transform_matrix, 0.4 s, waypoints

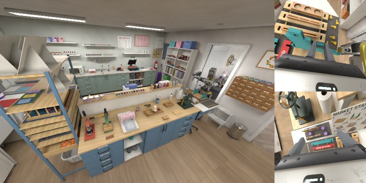R 599 -106 431, 50 0 -87, -20 -97 -11, 110. L 318 -87 137, -12 -68 -72, -99 17 1, 26. Base. Camera 2803 784 1199, -50 -71 -49, -84 55 5
right matrix: 0.844 -0.196 0.499 0.599 -0.225 -0.974 -0.003 -0.106 0.487 -0.110 -0.867 0.431; gripper: 0.110
left matrix: -0.115 -0.986 -0.121 0.318 -0.711 0.167 -0.684 -0.087 0.694 0.007 -0.720 0.137; gripper: 0.026
base: 0.000 0.000 0.000

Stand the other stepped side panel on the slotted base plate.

right matrix: 0.844 -0.196 0.499 0.599 -0.224 -0.974 -0.003 -0.105 0.487 -0.110 -0.867 0.430
left matrix: -0.114 -0.986 -0.120 0.320 -0.705 0.165 -0.690 -0.089 0.700 0.006 -0.714 0.135; gripper: 0.000
